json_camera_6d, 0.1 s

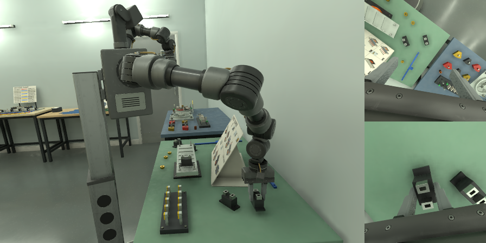R 293 296 829, 6 97 24, -100 6 2, 35. L -79 -314 1481, 6 97 23, -35 -19 92, 110. Base. Camera 552, -6 -97 -23
{"right": {"position": [0.293, 0.296, 0.829], "rotation": [-0.002, 0.236, -0.972, -0.998, 0.059, 0.017], "gripper": 0.035}, "left": {"position": [-0.079, -0.314, 1.481], "rotation": [-0.935, 0.136, -0.326, -0.348, -0.195, 0.917], "gripper": 0.110}, "base": [0.000, 0.000, 0.000]}

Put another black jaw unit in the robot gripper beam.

{"right": {"position": [0.282, 0.235, 0.823], "rotation": [0.041, 0.233, -0.972, -0.997, 0.069, -0.026], "gripper": 0.000}, "left": {"position": [-0.080, -0.314, 1.481], "rotation": [-0.935, 0.137, -0.326, -0.348, -0.194, 0.917], "gripper": 0.110}, "base": [0.000, 0.000, 0.000]}
